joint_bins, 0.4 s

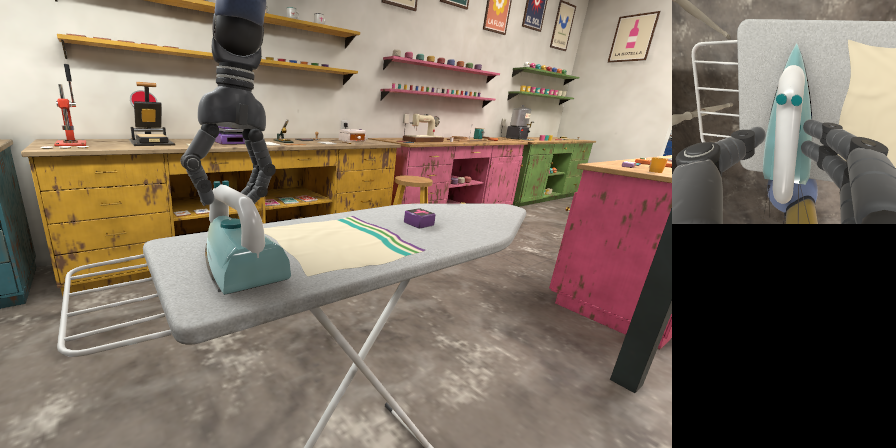R joints -39 135 3 86 -38 37 -102, 779 -690 1014, 8 7 -99, -70 -71 -11, 48, tips 0 -36 177, 15 34 178, -15 34 178. Torso joints 689. Camera 478 -129 1167, 17 -93 -31, -98 -20 5

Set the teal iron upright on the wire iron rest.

128 128 128 128 128 128 128 60 128 134 128 128 123 128 128 123 128 128
